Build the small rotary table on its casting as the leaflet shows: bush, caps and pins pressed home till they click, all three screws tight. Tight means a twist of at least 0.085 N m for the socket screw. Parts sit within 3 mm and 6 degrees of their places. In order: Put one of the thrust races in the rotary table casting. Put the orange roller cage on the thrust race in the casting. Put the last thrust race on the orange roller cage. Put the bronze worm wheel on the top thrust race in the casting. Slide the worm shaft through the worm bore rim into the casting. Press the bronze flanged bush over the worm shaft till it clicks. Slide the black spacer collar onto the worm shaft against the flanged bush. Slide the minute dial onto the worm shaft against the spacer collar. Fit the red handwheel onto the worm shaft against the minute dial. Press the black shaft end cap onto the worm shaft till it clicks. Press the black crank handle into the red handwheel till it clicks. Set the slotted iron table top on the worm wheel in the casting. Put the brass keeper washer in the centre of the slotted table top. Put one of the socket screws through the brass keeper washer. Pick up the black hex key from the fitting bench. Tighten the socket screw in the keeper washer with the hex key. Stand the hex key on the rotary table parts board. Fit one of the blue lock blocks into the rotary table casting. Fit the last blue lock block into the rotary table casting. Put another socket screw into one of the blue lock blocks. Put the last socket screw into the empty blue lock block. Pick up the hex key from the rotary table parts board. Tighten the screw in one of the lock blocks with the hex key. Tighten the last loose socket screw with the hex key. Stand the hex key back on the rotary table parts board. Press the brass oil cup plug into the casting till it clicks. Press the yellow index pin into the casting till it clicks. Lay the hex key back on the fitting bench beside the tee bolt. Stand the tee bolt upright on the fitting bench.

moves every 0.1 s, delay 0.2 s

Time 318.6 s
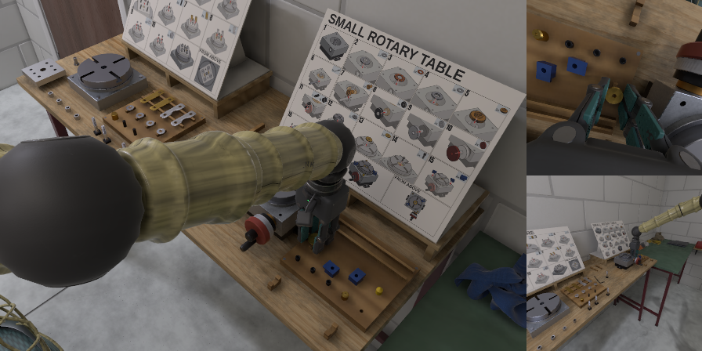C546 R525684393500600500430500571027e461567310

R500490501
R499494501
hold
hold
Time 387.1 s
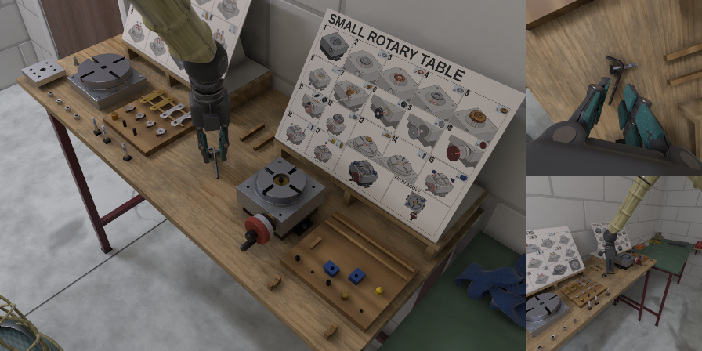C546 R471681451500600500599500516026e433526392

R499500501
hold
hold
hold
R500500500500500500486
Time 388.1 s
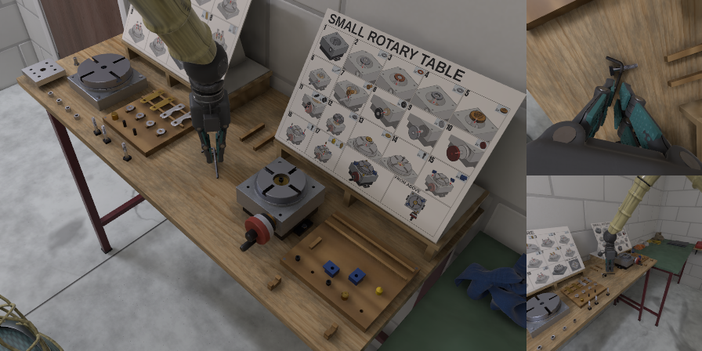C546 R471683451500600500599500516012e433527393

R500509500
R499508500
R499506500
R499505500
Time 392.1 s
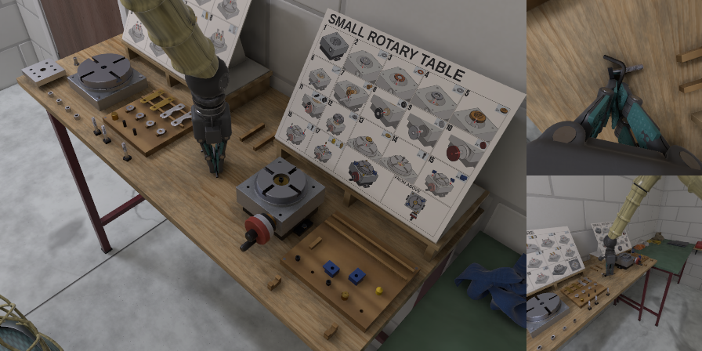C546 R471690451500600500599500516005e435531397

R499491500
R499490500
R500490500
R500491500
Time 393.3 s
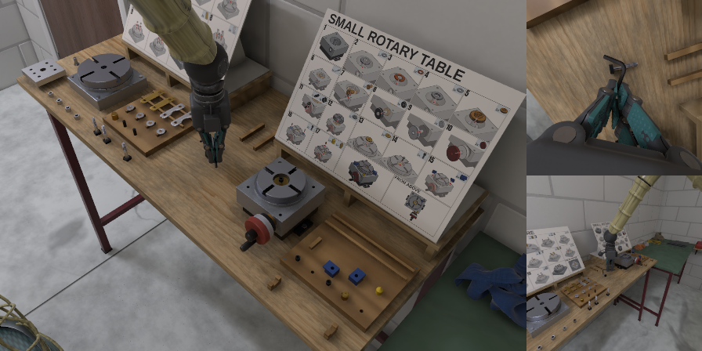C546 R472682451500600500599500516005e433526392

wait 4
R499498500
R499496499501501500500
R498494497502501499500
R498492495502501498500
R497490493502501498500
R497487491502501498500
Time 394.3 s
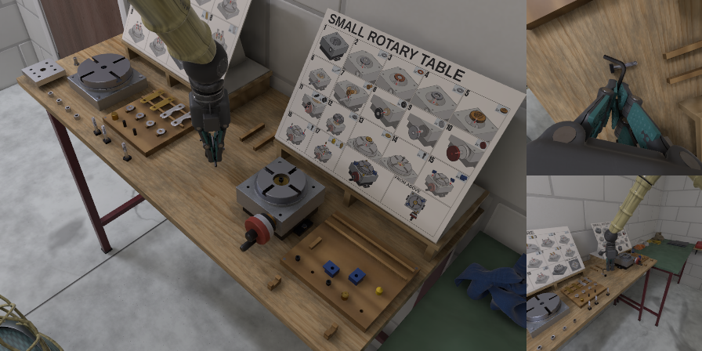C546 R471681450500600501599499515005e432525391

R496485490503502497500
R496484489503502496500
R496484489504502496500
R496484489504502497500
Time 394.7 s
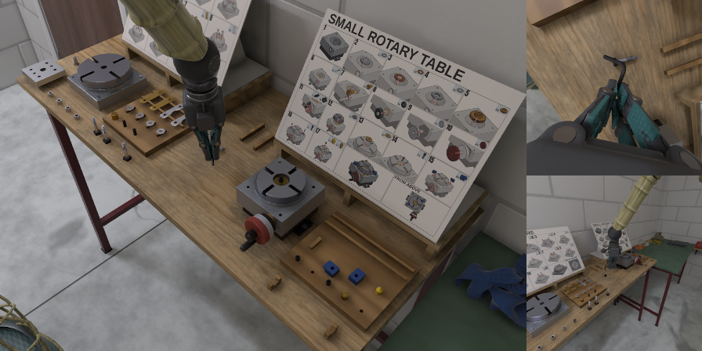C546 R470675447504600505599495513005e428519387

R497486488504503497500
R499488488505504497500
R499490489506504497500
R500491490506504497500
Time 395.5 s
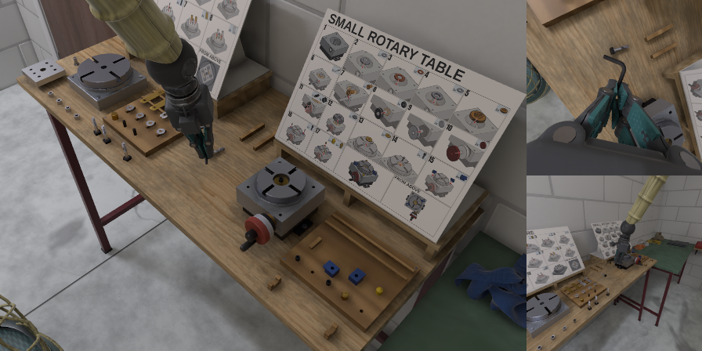C546 R469665437515597519599484501005e419507376

R502497491506504497500
R502497491506504498500
R502497491506504498500
R502497491505504498500
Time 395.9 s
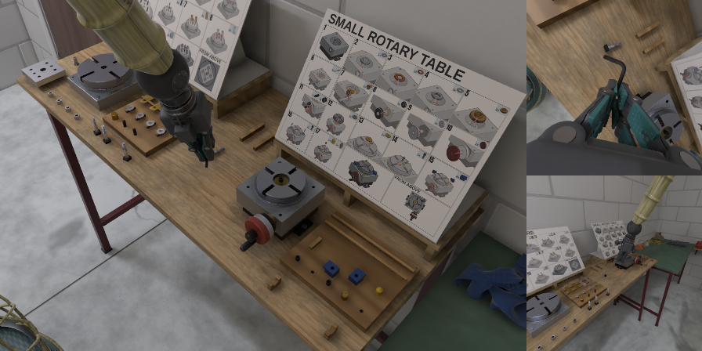C546 R470663433521594527598480494005e418505371

R502496492506504497500
R501496492506504497500
R501497490506504498500
R502497490506504498500
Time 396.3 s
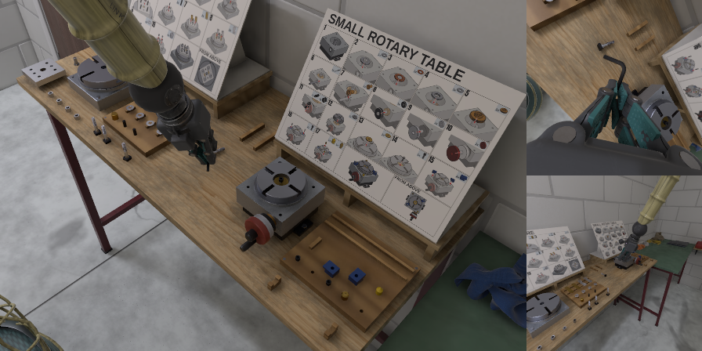C546 R471662429526590534596478486005e418504366

R502497491506504498500
R502497492506505497500e499498494
R502497492506505497500
R502497492506504498500
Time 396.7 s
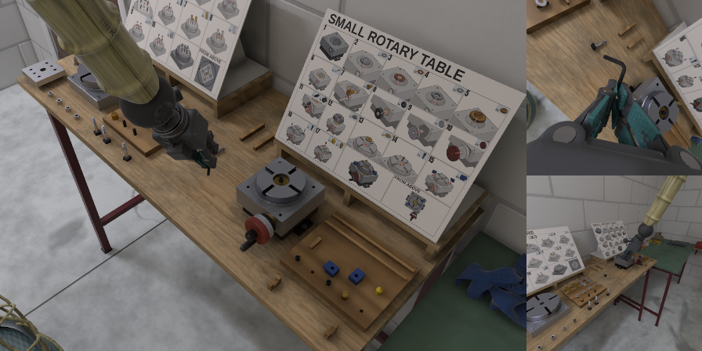C546 R472661425531586541595476478005e419504360

R503497491506504498500
R502497490506504497500e501500492
R502497491506504497500
R501497492505504498500
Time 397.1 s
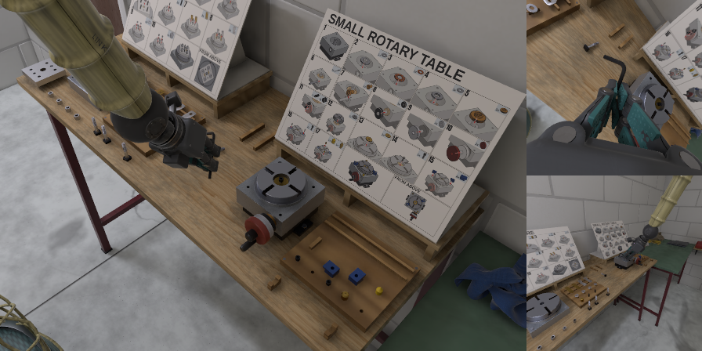C546 R473659421537581546592476469005e419504355

R502497491506504498500
R503497490506504497500
R503497491506504497500
R501496492506504498500
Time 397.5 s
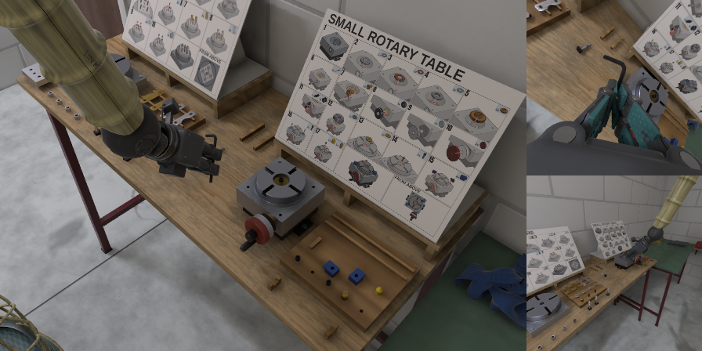C546 R474658417543575550589475461005e421504350

R501496492506504498500
R503497491506504497500e504503490
R503497491506505497500
R502497491506505498500
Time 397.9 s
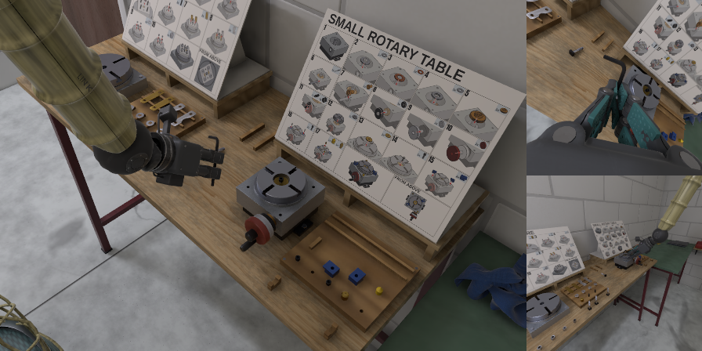C546 R475657413548569554586476454005e423506343

R502497491506504498500
R502497493505503498500
R501498495504503498500
R500499496503502498500
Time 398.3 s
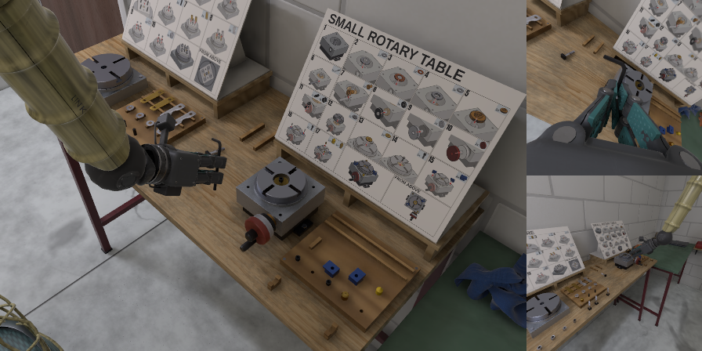C546 R476656409554562557581478446005e425508337

R500499497502501499500
R500499498
hold
R500499500500501500500
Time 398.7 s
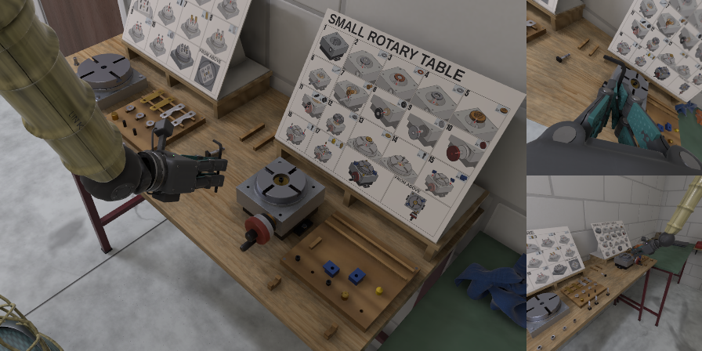C546 R477655407557558558579479443005e426510333

R499499501
hold
hold
R501500499501500500500
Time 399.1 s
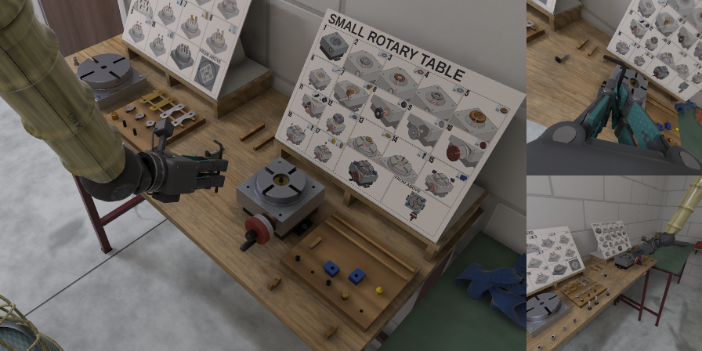C546 R477655407558558558579479442005e426509333

R501499498
R502499497502500499500
R503499496503501499500
R505500494505501499500
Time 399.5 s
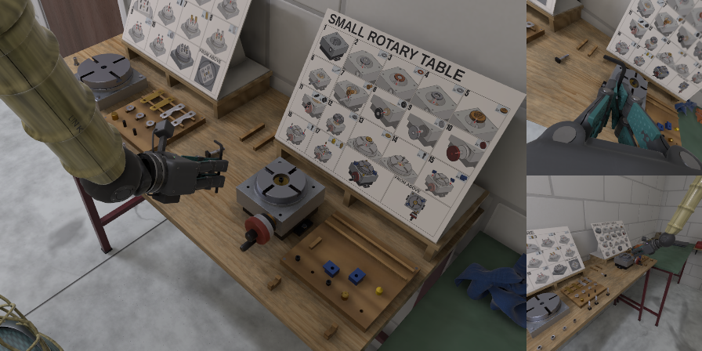C546 R477655406558557558579480442005e426510332

R506500492506502499500
R507499490506502499500e507512476
R507499490507502499500
R507499490507503499500
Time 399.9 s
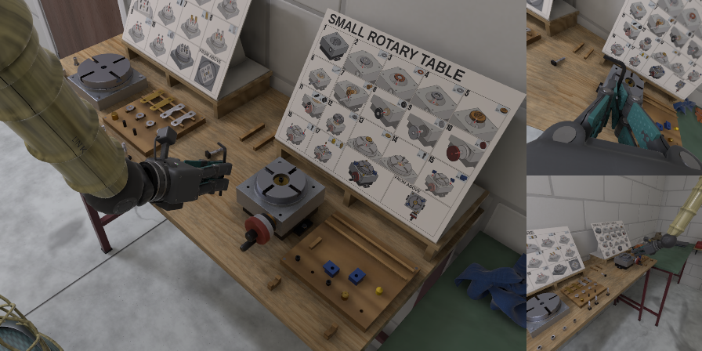C546 R479655404560552561577483439005e429514323

R508500489507503499500
R508500490507502499500e505516474
R509500488508502499500
R510500489507502498500e505517476
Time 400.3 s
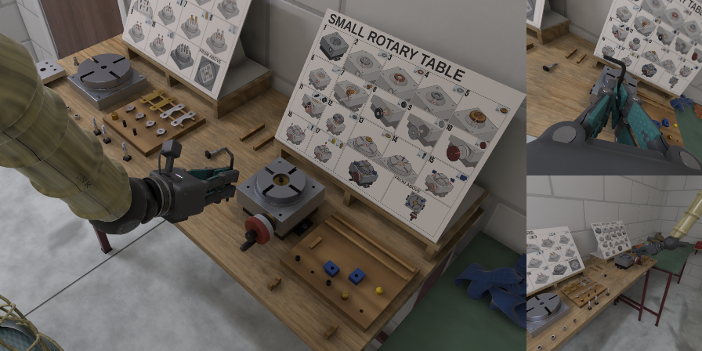C546 R483655399563545563575488435005e432520311

R511500489507502498500e505511488
R512501488507502498500e505507496
R514501486507502497500e505510492
R516502485506501497500e506509496
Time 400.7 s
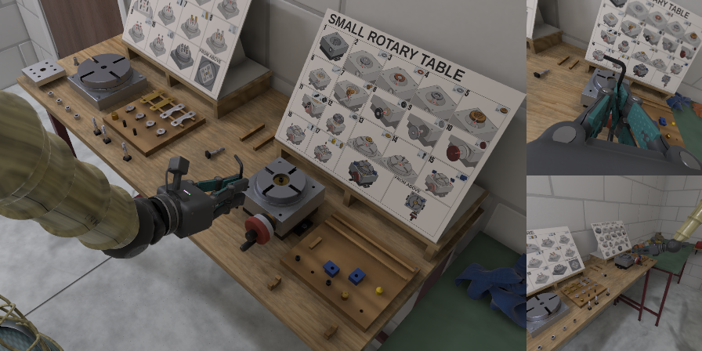C546 R488655394565537566573494432005e434527302

R517502486505501497500e507506503
R517503488504501497500e508507502
R517503489504500497500e508507504
R517503489504500497500e509506509
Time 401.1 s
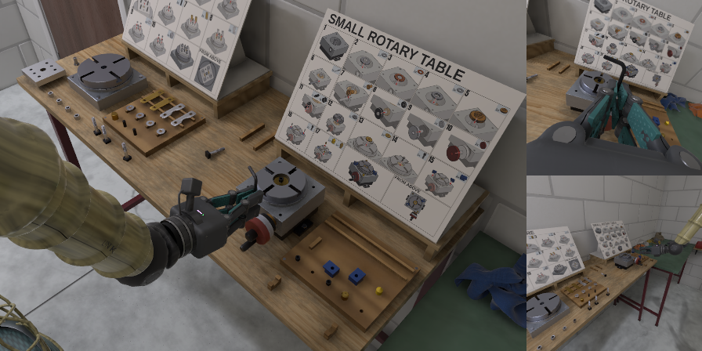C546 R494656388568528568571498430005e437530301

R517503489504500497500
R517502488504501497500e507512493
R517503488504500497500
R517506489503500497500
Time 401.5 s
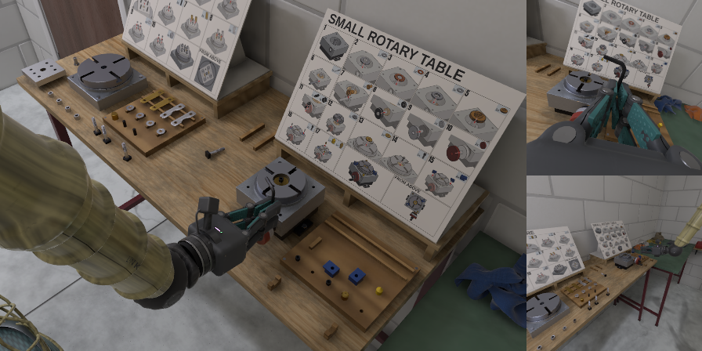C546 R502657383569521570571499430005e440534302

R517508490503500497500
R517509492
R516511493501501499500
R515513495
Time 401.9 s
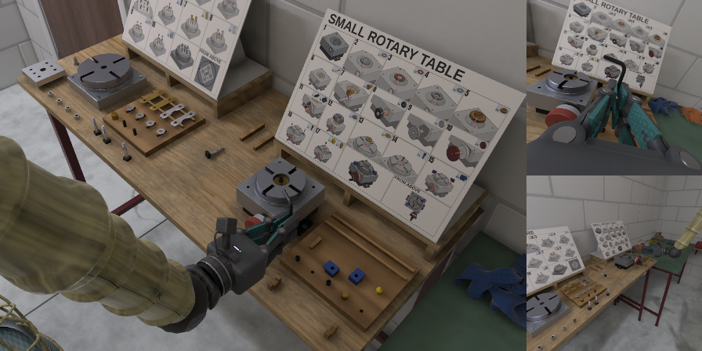C546 R510660378569514571571500430005e443541297

R514514495
R512515495500500500500
R510515496
R507512499
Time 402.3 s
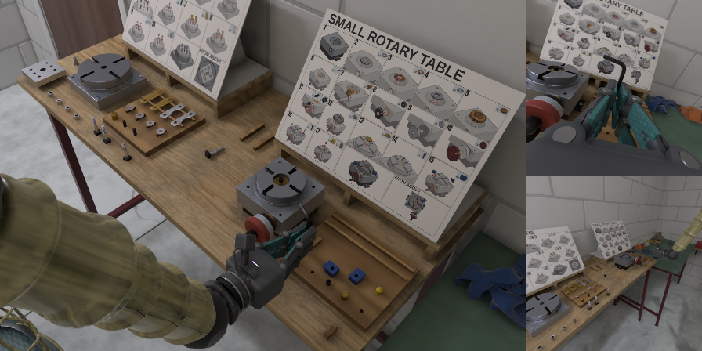C546 R517666375570513570571500430005e447549295

R503510501
R500509501
R499508500
R499508500
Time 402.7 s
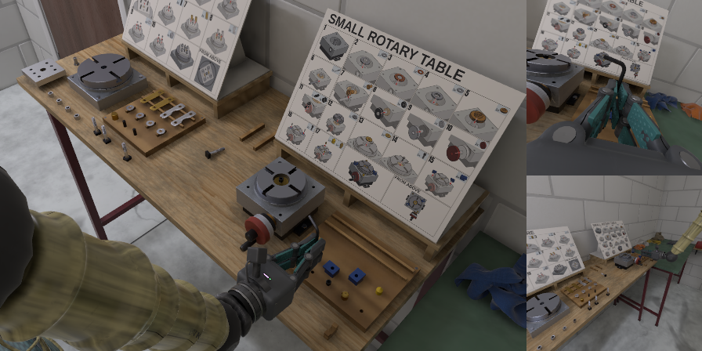C546 R521672374570513570571500430005e449555293

R499509501
R499509501
R500508500
R500506500
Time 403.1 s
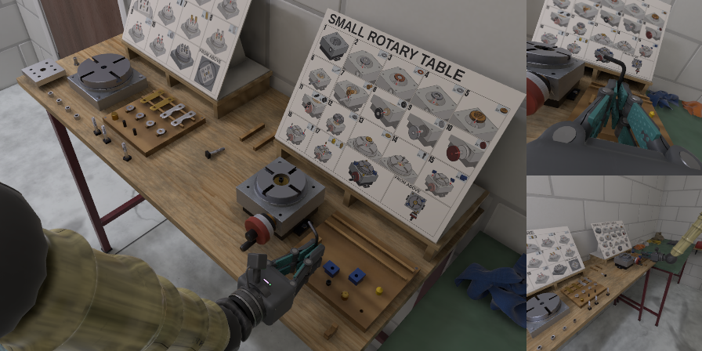C546 R521676374570513570571500430005e451559292

R499504500
R499502501
hold
R499500501
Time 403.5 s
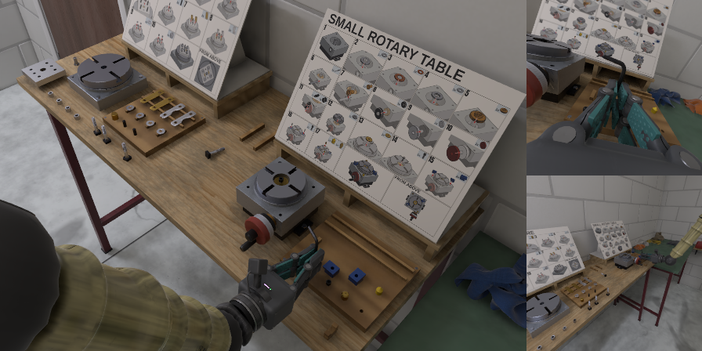C546 R521679374570513570571500430005e452563291

hold
hold
hold
hold
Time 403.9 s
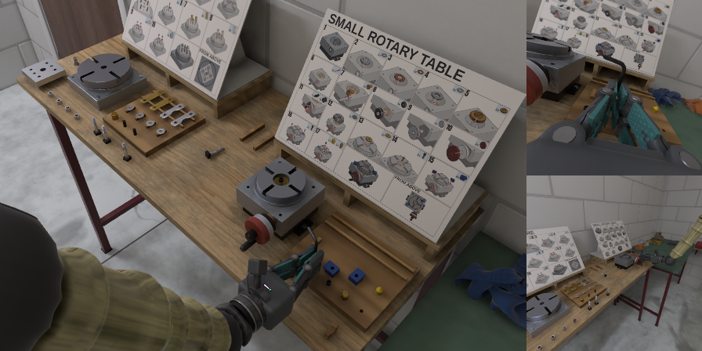C546 R521679374570513570571500430005e452563291

hold
hold
hold
hold
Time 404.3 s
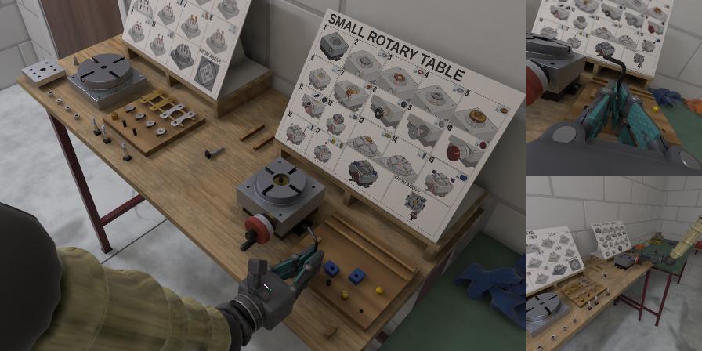C546 R521679374570513570571500430005e452563291

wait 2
R499500501
R499501501
R500501500
R500501500
hold
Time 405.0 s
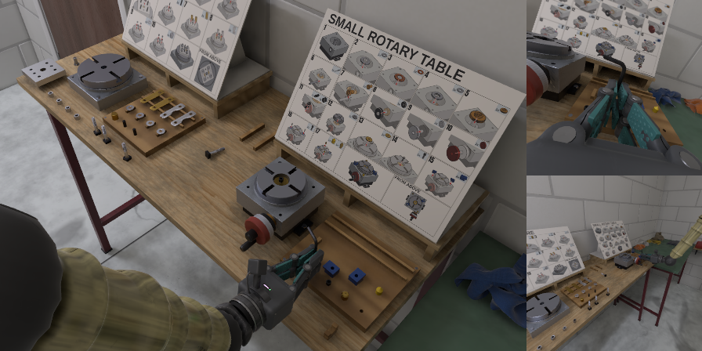C546 R521680375570513570571500430005e452564290

R499500501
hold
hold
hold
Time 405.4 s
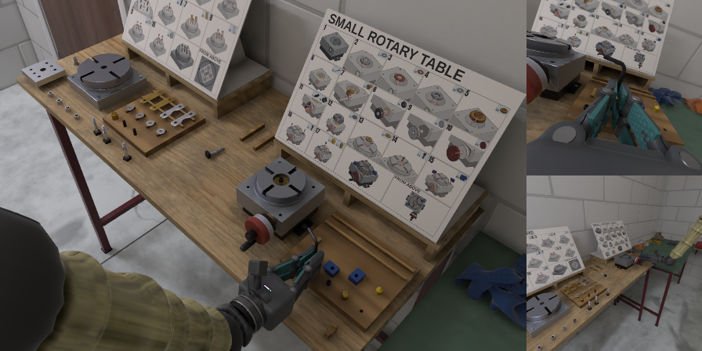C546 R521680375570513570571500430005e452564290

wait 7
R499500501
hold
R500500500
R500500500
R499500500
hold
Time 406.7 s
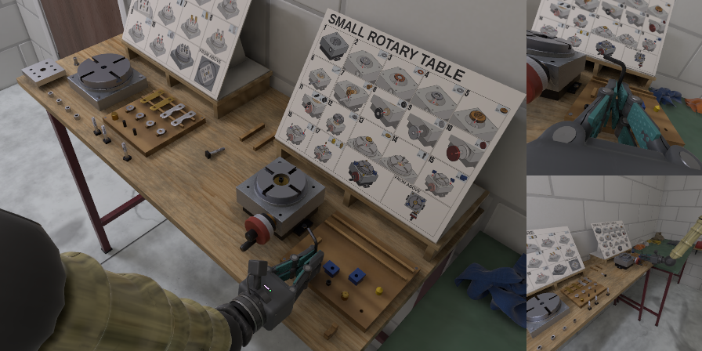C546 R521681375570513570571500430005e452565290

R499500501
R500500501
hold
R500500500
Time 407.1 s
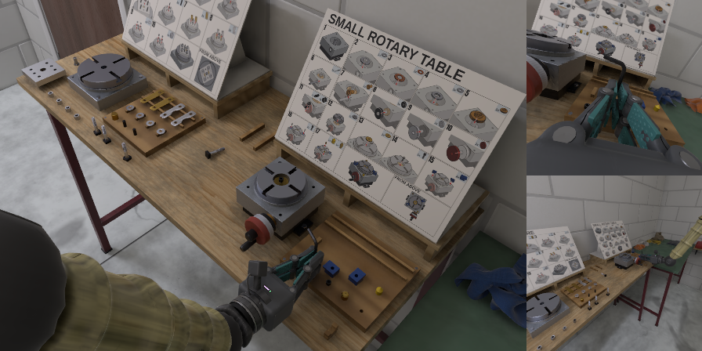C546 R521681375570513570571500430005e452565290

hold
hold
R499500501
hold
hold
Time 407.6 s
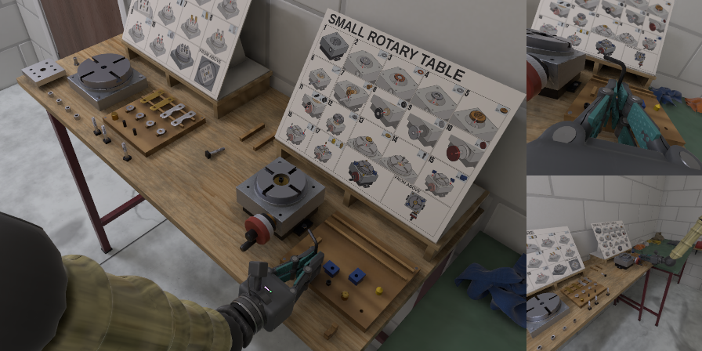C546 R521681374570513570571500430005e452565290

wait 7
R500500500
R500501500
R499502501
R499502501
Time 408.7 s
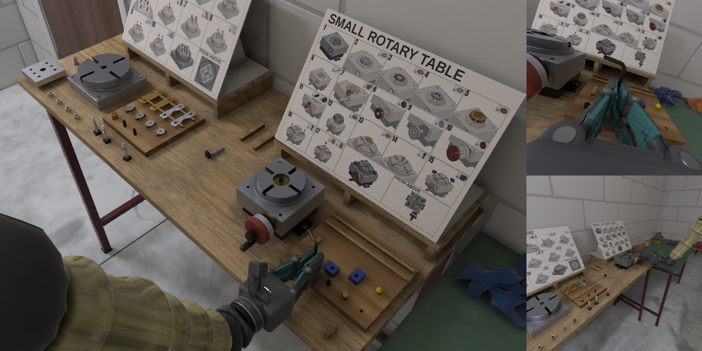C546 R521682374570513570571500430005e453566290

hold
R500500500
hold
R499500501
hold
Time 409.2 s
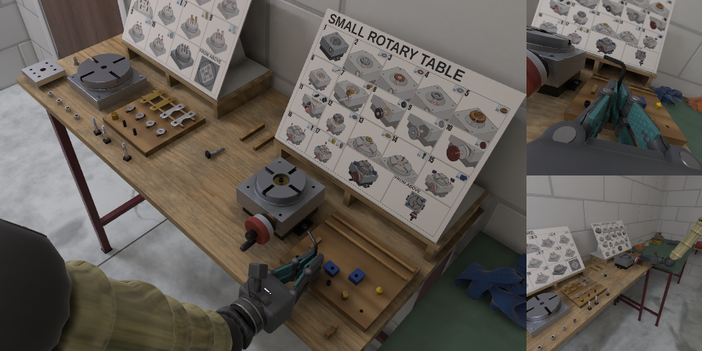C546 R521683374570513570571500430005e453567289

hold
hold
R500499500500500500514
R500499500500500500512
hold
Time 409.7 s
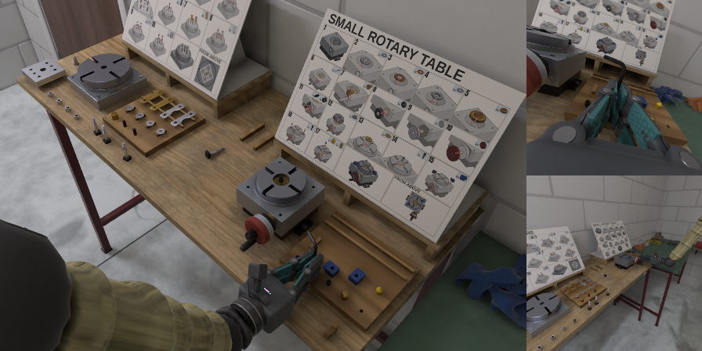C546 R521683375570513570571500430005e453567289

hold
hold
hold
R498499499
R496499498
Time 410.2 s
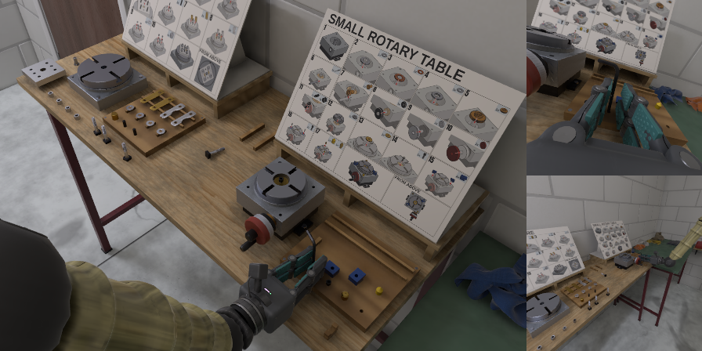C546 R521683375570513570571500430018e453567289

R494498496
R492497494
R492496493
R492497493
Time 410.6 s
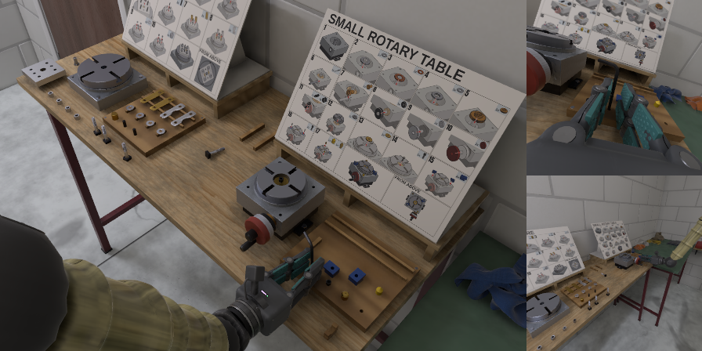C546 R519682373570513570571500429018e453566290

R494498495
R496499497
hold
hold
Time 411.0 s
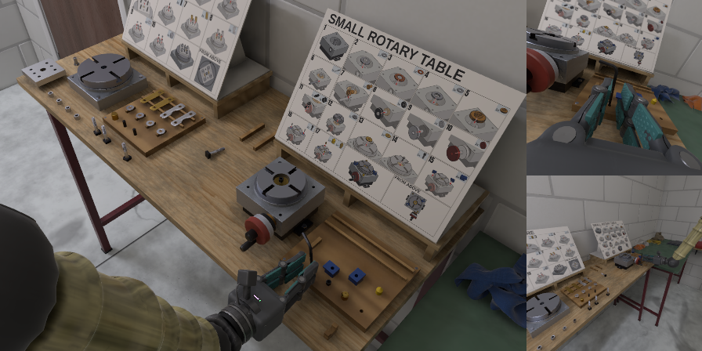C546 R517681370570513570571500430018e452563290

hold
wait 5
R499495500499499498500
R498490500497499497500
R496483499493499494500
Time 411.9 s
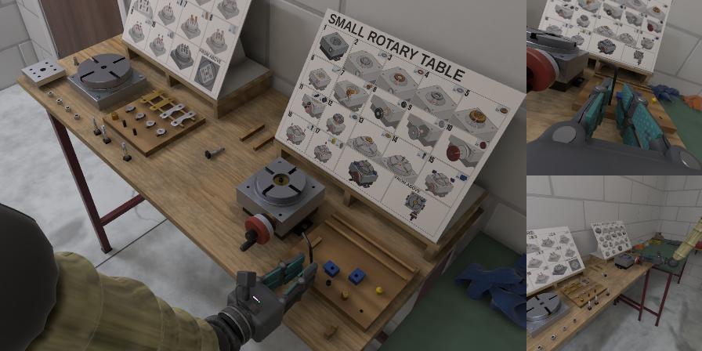C546 R517681370570513570571500430018e452563290

R494476500490499491506
R493473501488497489500
R494475502486496489500
R496480502485496490500
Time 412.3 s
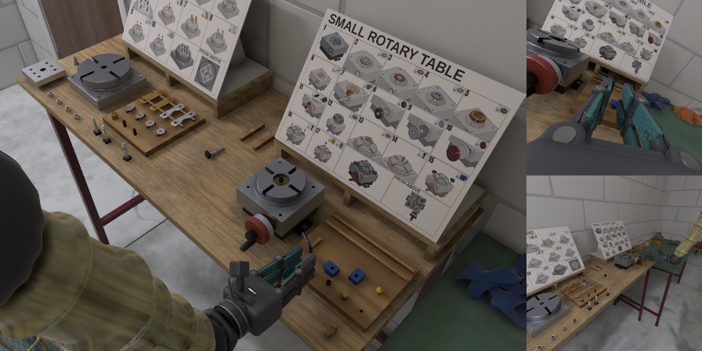C546 R515674369570514570572484432024e450554295

R498486503484495490500
R499491504484494491500
R500494503484493492500
R501495501484493492500
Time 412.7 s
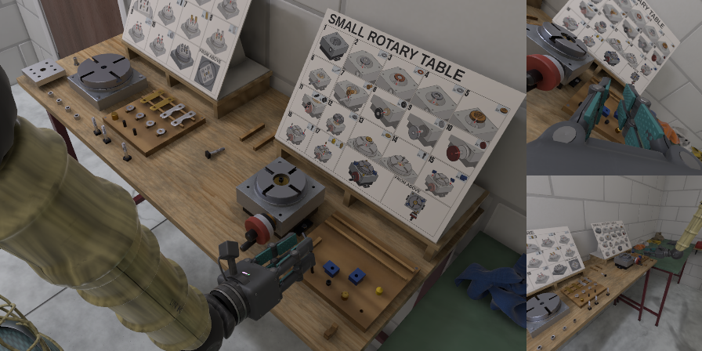C546 R514666370567520572572458444024e447540306

R502494501484494492500
R500493503484494492500
R499493504483494491500
R498492504483494491500
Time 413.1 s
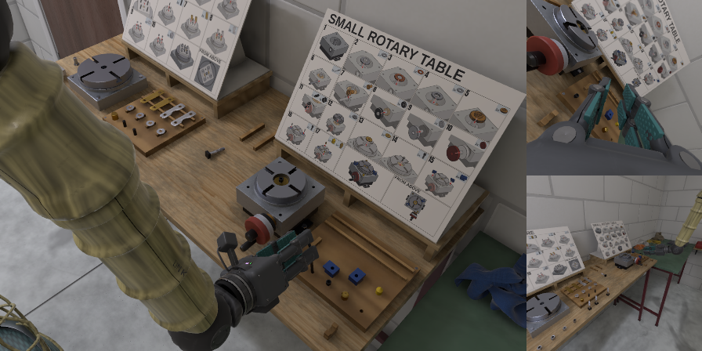C546 R514664371563529572570438464024e445532318

R499493503484494492500
R500493502484494492500e492486536
R501494502484494492500
R500494503484494492500
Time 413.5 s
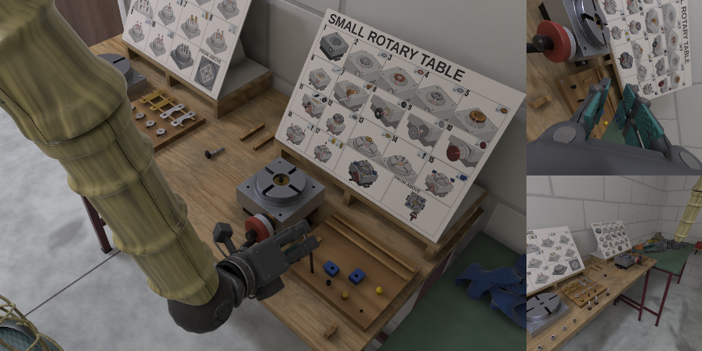C546 R514660372561539569563423488024e442525332

R500493502484494492500
R499493503484493492500
R500494503484492492500
R501496503484491493500
